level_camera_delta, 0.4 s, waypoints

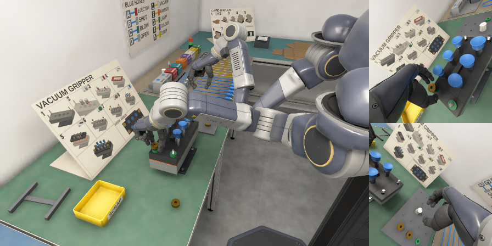R 67 418 864, -1 100 0, -98 -1 20, 32, tips 15 23 124, 24 70 125, 7 70 126, -10 40 66, -21 39 60. L -92 474 559, 0 100 -1, 68 -1 -73, 36, tips 15 -21 124, 24 -72 125, 6 -72 125, -10 -40 66, -21 -39 60. Base. Camera 1411, 0 57 82, 100 0 0

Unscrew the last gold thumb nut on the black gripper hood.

R500500500500500500499t499501500i500500500m500500500r500500500l500500500 L500499500501533499501t500501500i500500500l499499499 B500500500
